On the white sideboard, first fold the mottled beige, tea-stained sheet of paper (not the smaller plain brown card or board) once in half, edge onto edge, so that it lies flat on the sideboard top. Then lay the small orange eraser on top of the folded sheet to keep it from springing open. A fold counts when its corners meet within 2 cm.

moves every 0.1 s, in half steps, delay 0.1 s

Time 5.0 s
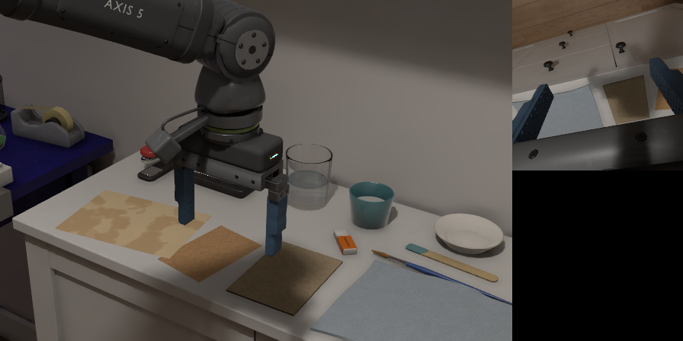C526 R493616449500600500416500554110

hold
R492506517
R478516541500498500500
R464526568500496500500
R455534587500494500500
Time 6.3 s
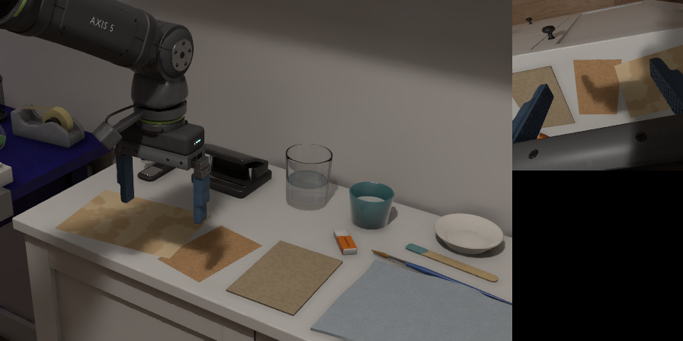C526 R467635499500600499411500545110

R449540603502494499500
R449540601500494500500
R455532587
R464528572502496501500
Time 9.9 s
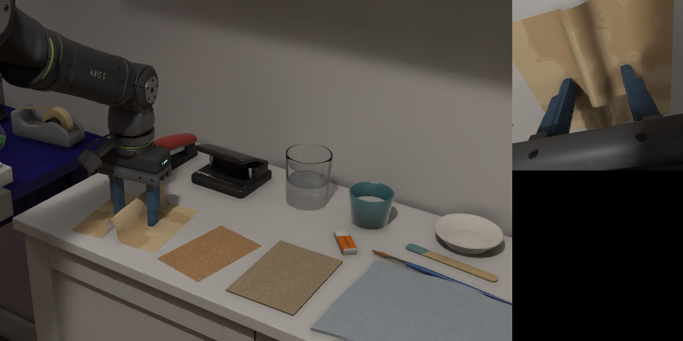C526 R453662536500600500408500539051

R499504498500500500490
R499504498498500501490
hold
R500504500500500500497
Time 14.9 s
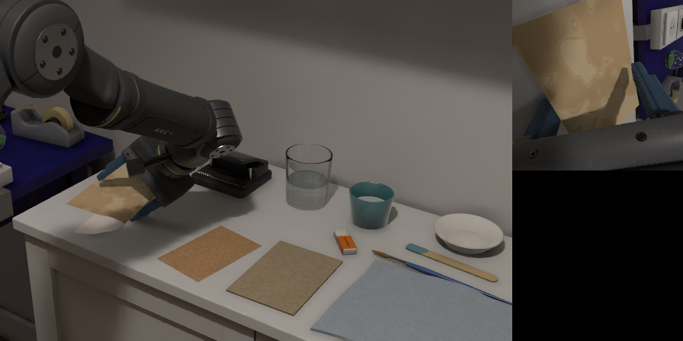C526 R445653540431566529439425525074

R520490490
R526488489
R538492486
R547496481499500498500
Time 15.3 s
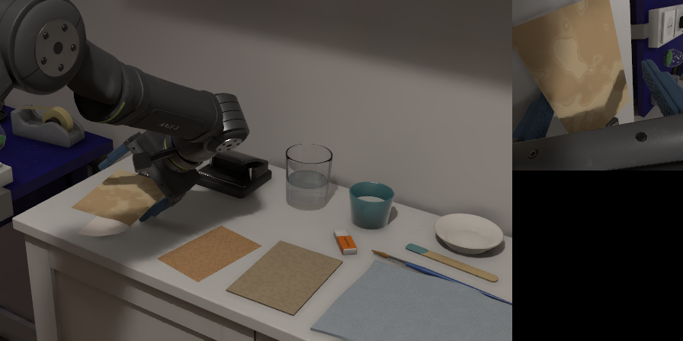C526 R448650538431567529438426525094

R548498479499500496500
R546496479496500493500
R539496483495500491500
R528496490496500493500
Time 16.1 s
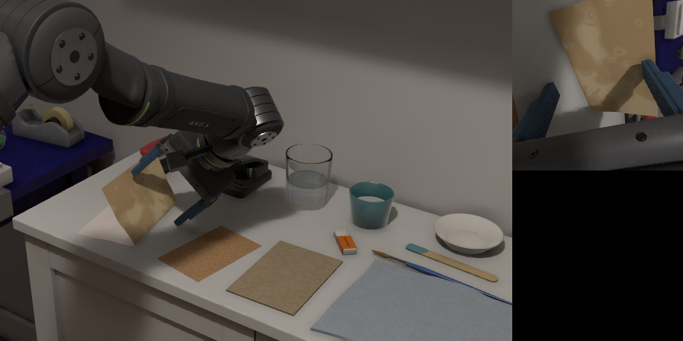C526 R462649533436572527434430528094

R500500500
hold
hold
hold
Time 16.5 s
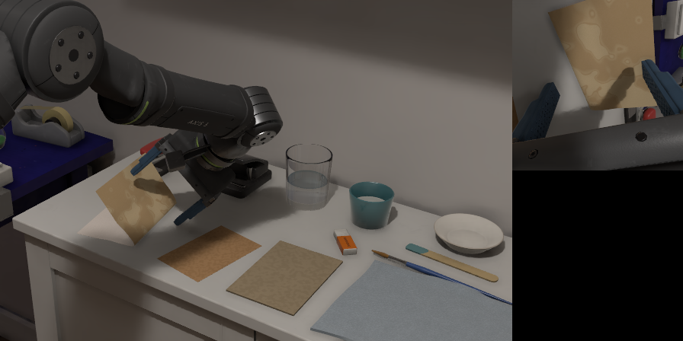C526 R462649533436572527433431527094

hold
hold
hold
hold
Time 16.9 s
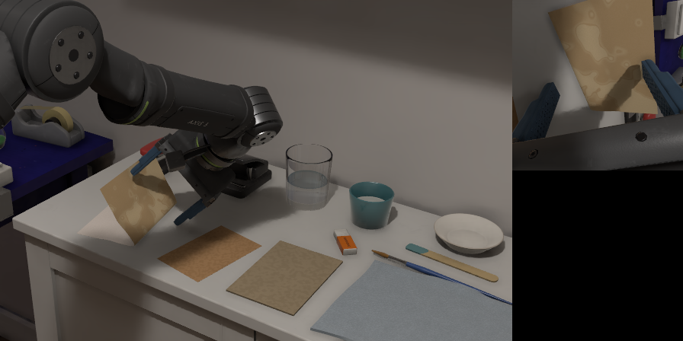C526 R462649533436572527433431527094

hold
hold
hold
R503502497504482491500
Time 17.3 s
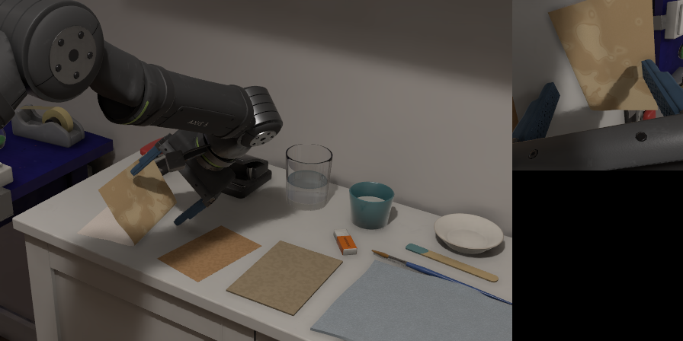C526 R462649533436572527433431527094

R507502494507462481500
R509504494510452475500
R511504493511450472500
R511504495511448472500
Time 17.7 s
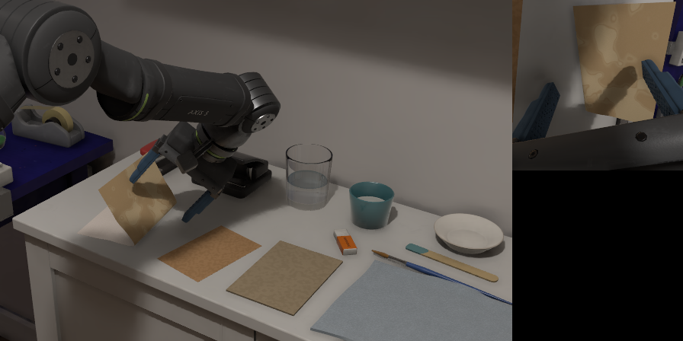C526 R464649531441580514420440503094

R511504495511448472500
R511504495511448472500
R511502495511448472500
R512502497511448472500
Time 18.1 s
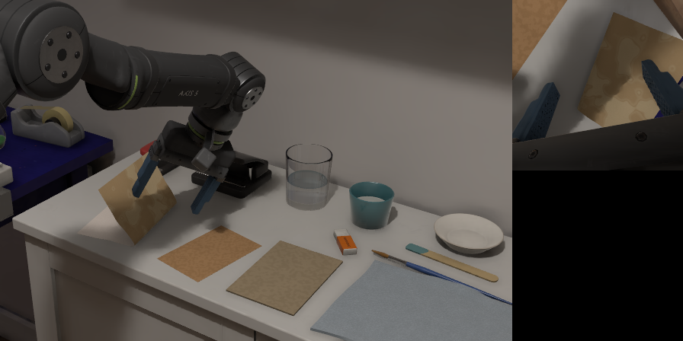C526 R466650530456590501415459466094

R514502496511448472500
R514502498511448472500
R515500500511448472500
R514502498511450472500
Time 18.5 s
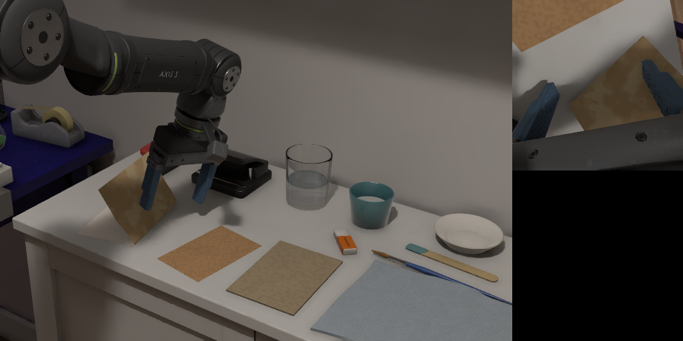C526 R469651530476597496430480432094

R511502501511450472500
R494510508510454475500
R473520516507462479500
R454536523505476486500
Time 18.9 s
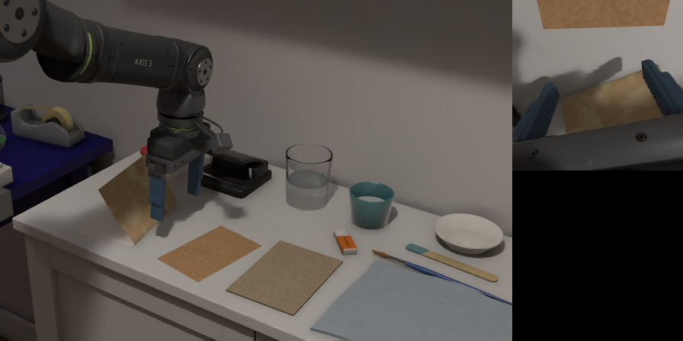C526 R470652530494600498453496412094

R450544522
R464544514
R483536507
R496520501
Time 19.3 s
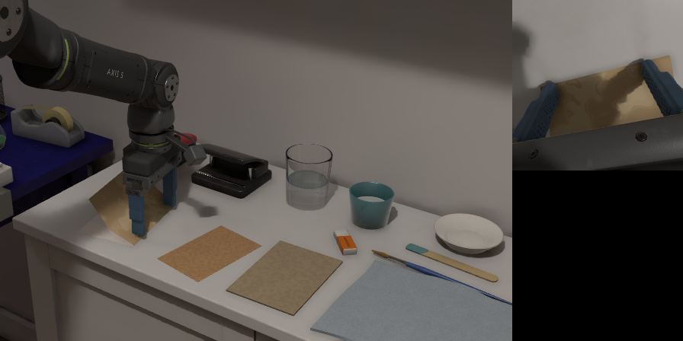C526 R461660534500600500463500407094

R500506500
R500506500
hold
hold
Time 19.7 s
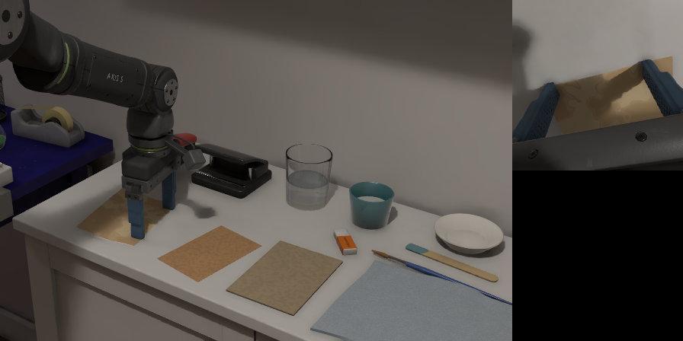C526 R461662535500600500463500407094

R507480496
R519454493500502500495
R540434487502508501500
R559436482503514503488
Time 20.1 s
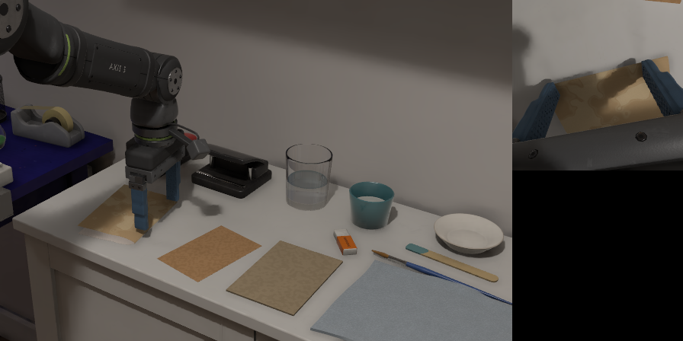C526 R463656534500600500461500408094

R581456478505526505500
R599482477508538506490
R609498475510544508500
R608500477510544508491
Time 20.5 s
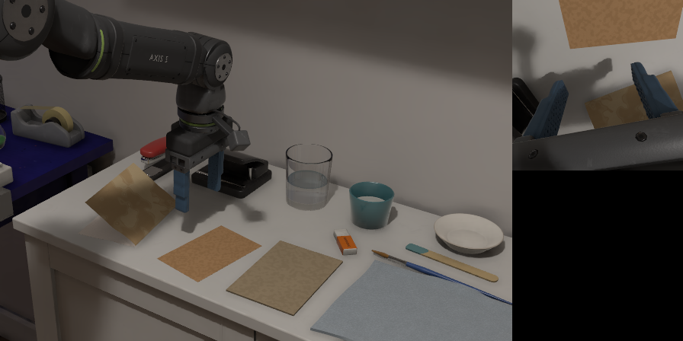C526 R482648529496600506442503419073

R612498476510546508500
R608500477510546508491
R608500477510544508500
R608500477510544508492
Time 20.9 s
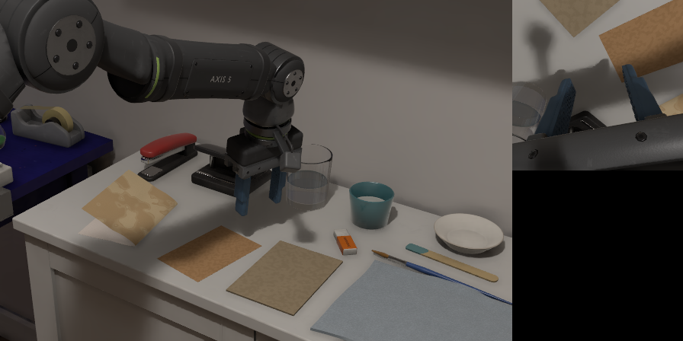C526 R506648524494599515418503443055

R612498476510544508500
R610500476510544506493
R601510481510540506500
R580522489507532504500
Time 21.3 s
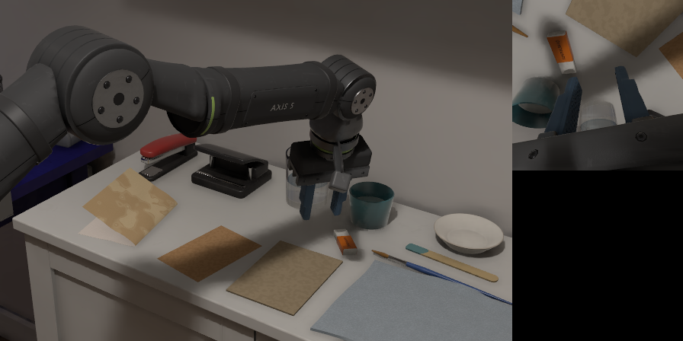C526 R529648519495597524404501473040

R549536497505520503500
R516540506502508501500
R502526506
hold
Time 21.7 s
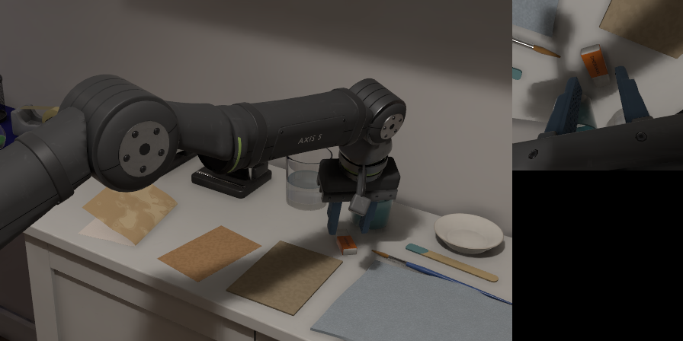C526 R538655519495596527401499486040

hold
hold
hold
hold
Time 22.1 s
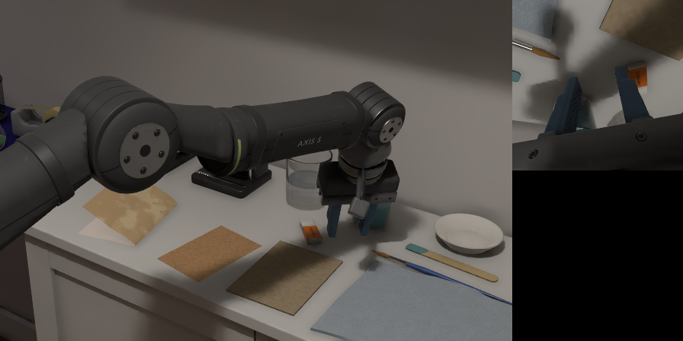C526 R538655519496596527401500486040

hold
hold
R481496513500498500500
R457492526500496500500
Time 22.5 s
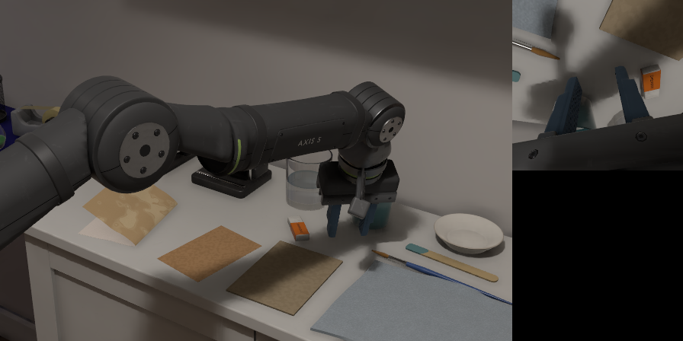C526 R537655519496596527401500485040

R438494538500496500500
R430502542500496500500
R438514538500496500500
R457524526500496500500
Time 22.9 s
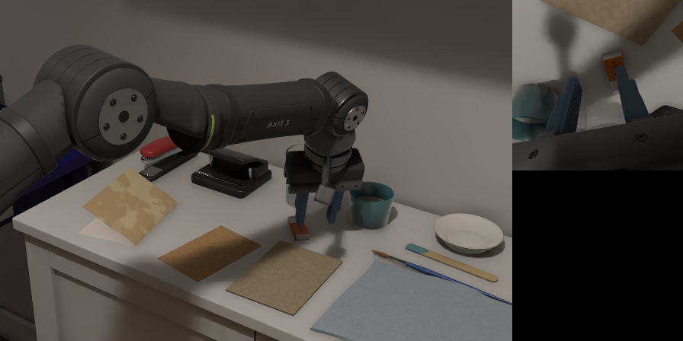C526 R524655527495596527402500482040

R477532515
R493528506
R500518500
hold
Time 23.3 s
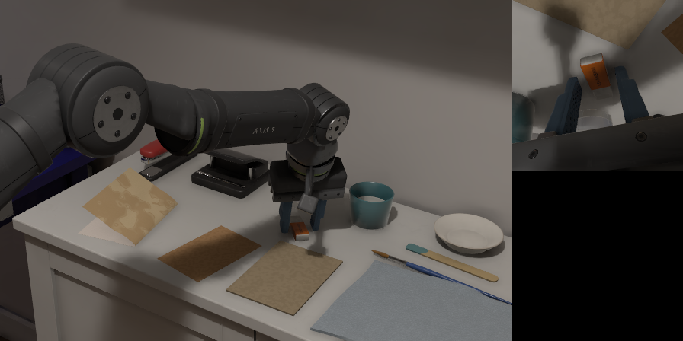C526 R520660530495596527402500481040

hold
hold
R500500500500500500460
hold
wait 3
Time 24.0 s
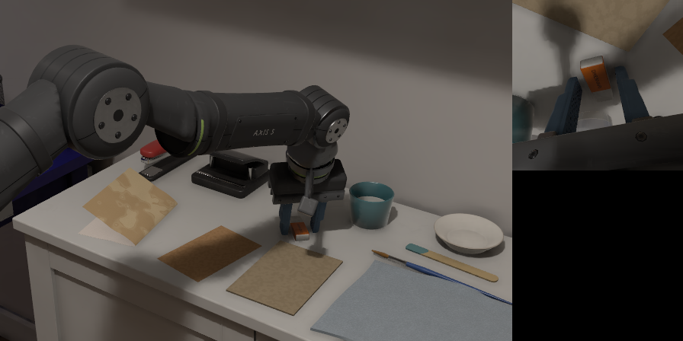C526 R520661530495596527402500481032

hold
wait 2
R492476500
R484452502
R474432503500502500500
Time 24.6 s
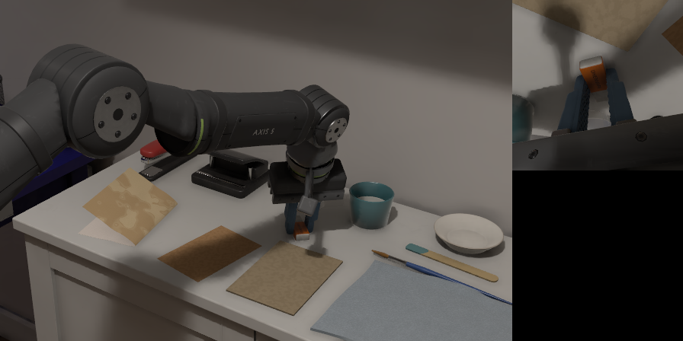C526 R519660530494596527402500481021

R462432504498504501500
R434444508500512500500
R407466509500522500500
R395484510498526501500
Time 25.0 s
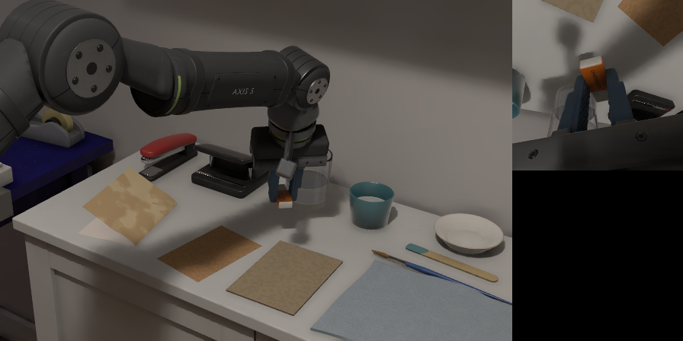C526 R510646531496596528401500485021

R391492511498528501500
R393496510500530500500
R389494509500530500500
R389496509500528500500
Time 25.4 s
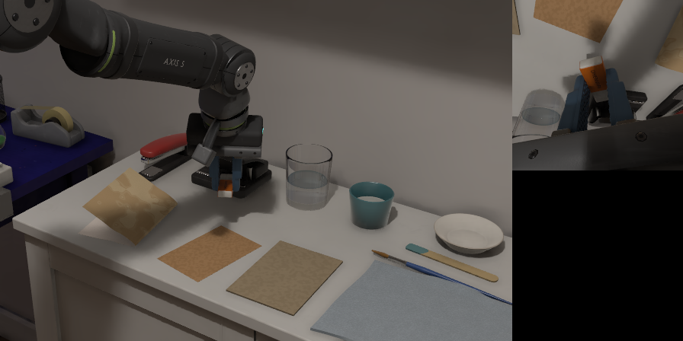C526 R487644533502596528400500507021

R389496511500528500500
R394500512501528502500
R397510511501528502500
R426538510498518501500
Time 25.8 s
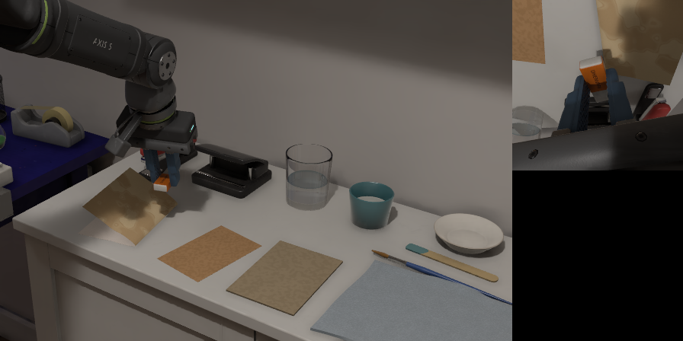C526 R463643535508596527404500528021

R453560509498508501500
R476568504
R486558504
R495542504
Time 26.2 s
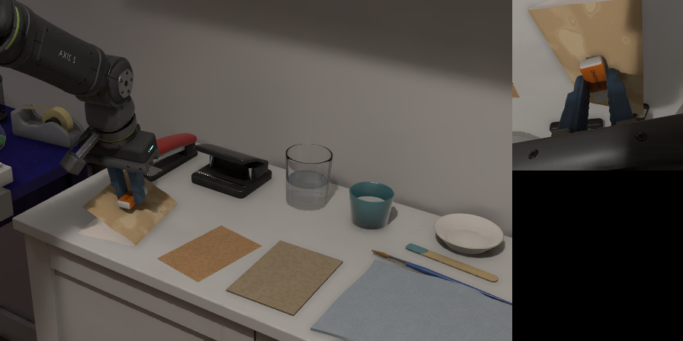C526 R451654537510596525407500536021

R496528501
R498514501
hold
hold
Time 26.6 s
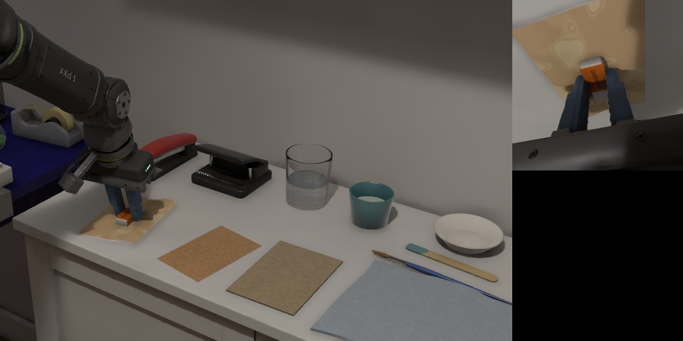C526 R450661537510596525407500536021

R502500499500502500500
hold
R500500500
R500500500500500500518
hold
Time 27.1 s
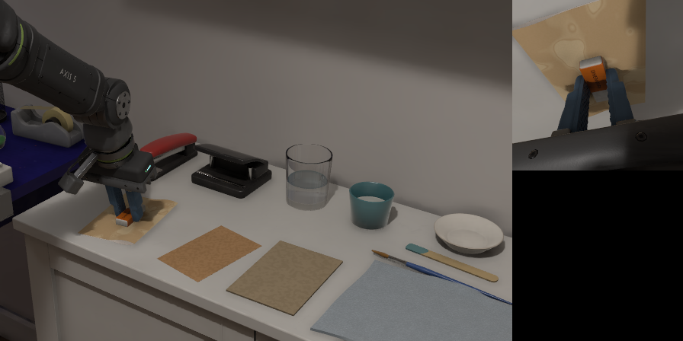C526 R450661537510596525407500537021

hold
hold
R500496500
R500474500
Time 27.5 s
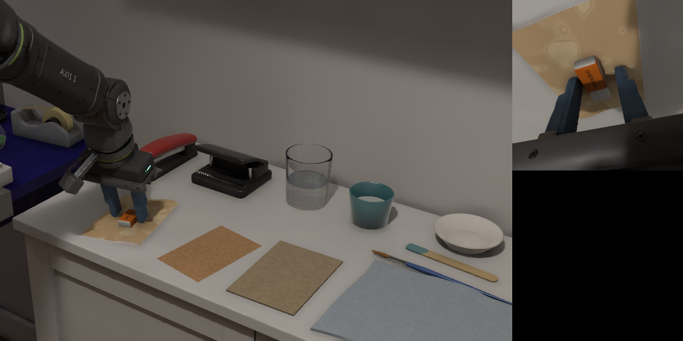C526 R450661537510596525407500537039

R498448499500500500503
R492426488
R485418475500500500505
R478414466
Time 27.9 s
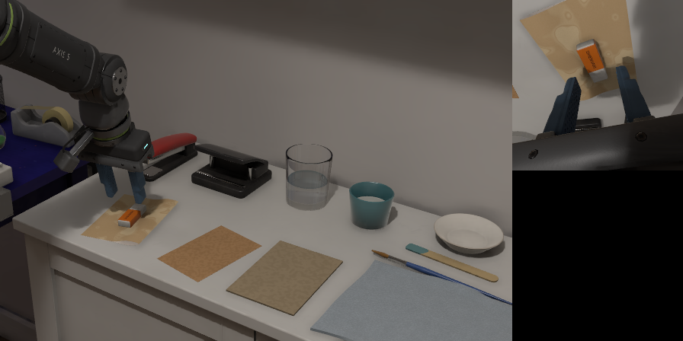C526 R449649535510596525407500537047

R475424463
R476434465
R480452472
R490476486
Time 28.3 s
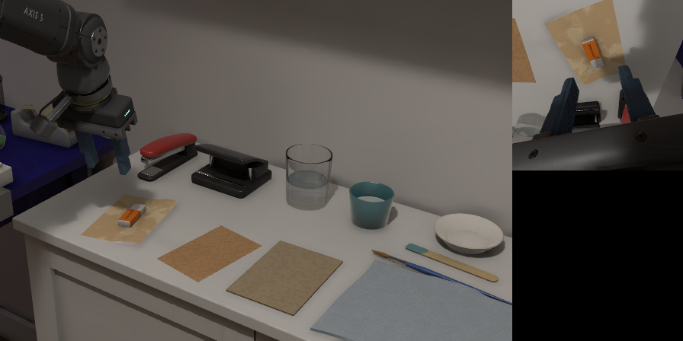C526 R444633528510596526407500537047

R497492497500500500503
R500500500
hold
hold
R500500500500500500503
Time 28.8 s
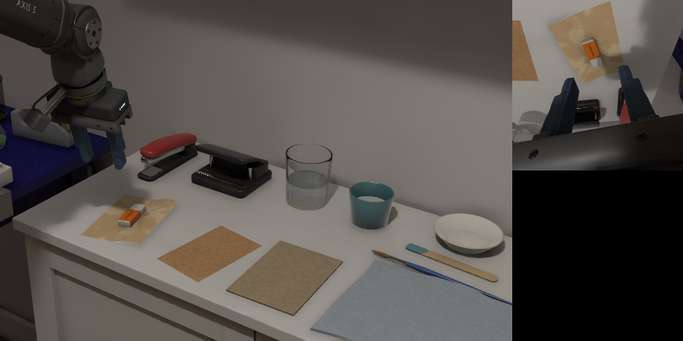C526 R443631527510596526407500537047

hold
hold
hold
hold
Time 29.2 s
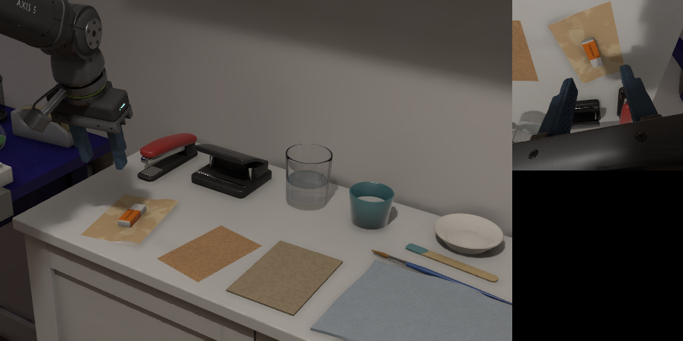C526 R444631527510596526407500537050

hold
hold
hold
hold
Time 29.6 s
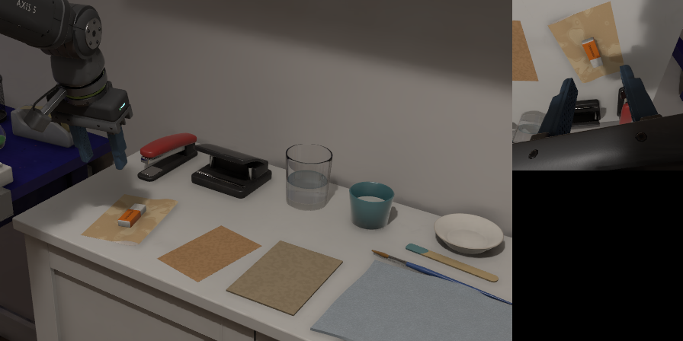C526 R444631527510596526407500537050

done
